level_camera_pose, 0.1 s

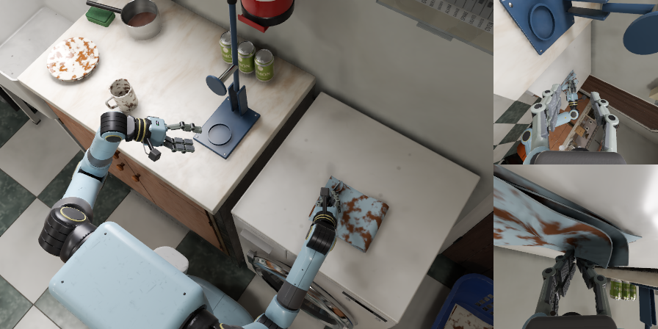R 170 1403 530, 23 62 75, -97 20 13, 3. L -228 1177 637, 84 53 11, 48 -82 33, 52. Camera 1432, -6 90 42, 100 7 0
R542851382523562575403520513003 L443794409584553511548418533052

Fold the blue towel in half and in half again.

R540851385519563575402517510000
